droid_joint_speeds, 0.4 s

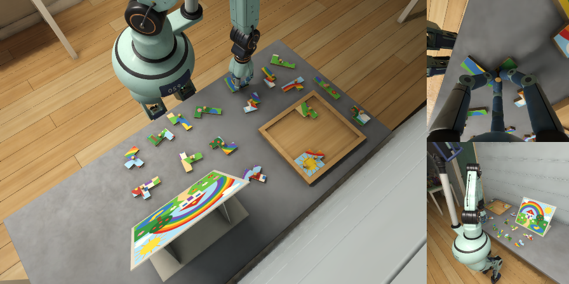R joints -40 29 140 -55 7 92, 206 203 29, 0 0 -100, 100 5 0, 7, tips 0 -11 147, 11 6 146, -11 6 147. Torso joints 255. Base. Camera 681 -294 932, -34 25 -91, 63 78 -2

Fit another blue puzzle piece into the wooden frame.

[-0.01, -0.22, 0.03, 0.84, 0.14, -0.66, 1.00, 0.000, 0.000, 0.000, 0.000, 0.000, 0.000, 0.000, 0.000, 0.000, 0.000, 0.000, 0.000, 0.000]
